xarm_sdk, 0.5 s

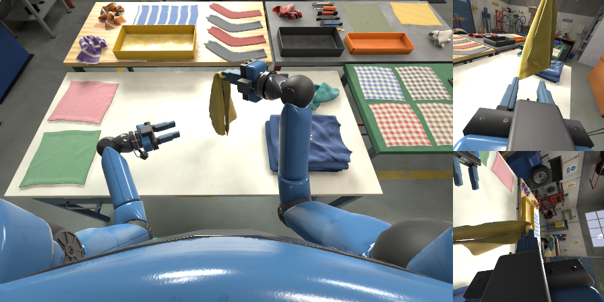R 574 -5 1242, 64 69 -34, 35 13 93, 3. L 527 195 1029, 43 -89 -14, -90 -43 0, 40. Base. Head 0 62. Camera 95 0 1666, 47 0 -88, 0 -100 0
right.set_servo_cartesian([574.4, -5.3, 1241.8, 110.2, -9.2, 134.0])
right.set_gripper_position(26)
left.set_servo_cartesian([527.4, 194.8, 1029.2, -179.3, -81.9, -65.1])
left.set_gripper_position(362)
base.move(0.0, 0.0, 0.0)
head.move(0.0, 61.8)

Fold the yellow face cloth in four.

right.set_servo_cartesian([574.3, -5.5, 1241.0, 111.5, 4.9, 141.5])
right.set_gripper_position(1)
left.set_servo_cartesian([521.2, 197.9, 1026.8, -177.6, -82.0, -65.1])
base.move(0.1, -0.2, 0.0)
